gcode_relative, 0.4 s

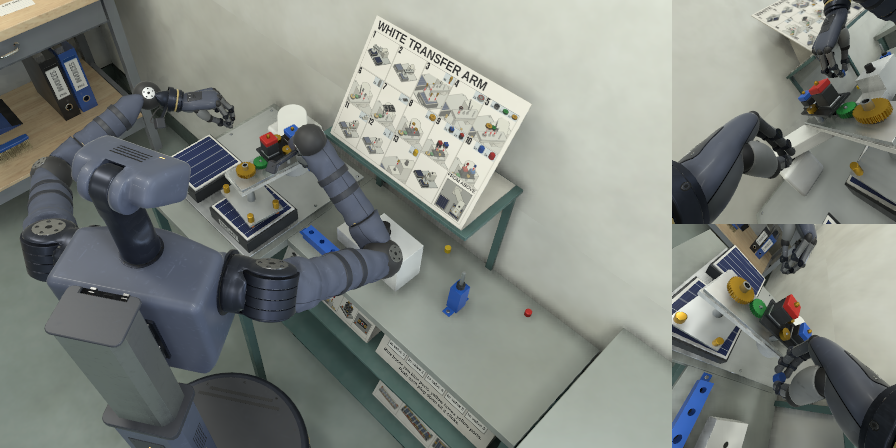R 541 -176 990, 19 -22 -96, 74 67 -1, 10, tips 15 35 124, 24 59 125, 6 60 125, -10 43 56, -22 42 51. L 653 83 987, 20 -48 -86, -32 79 -52, 0, tips 11 -40 124, 23 -48 125, 6 -51 125, -10 -41 61, -22 -40 55. Base. Camera -496 -497 2101, 61 15 -78, 22 -98 -2

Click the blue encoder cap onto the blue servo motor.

T1 G91 G1 X64.2 Y50.3 Z46.8 A-0.2 B0.2 C-6.2 S0.0
T1 M100 (thumb) 1.2 5.3 -1.4
T1 M100 (index) -0.7 -1.5 -0.1
T1 M100 (middle) 0.0 -1.0 0.0
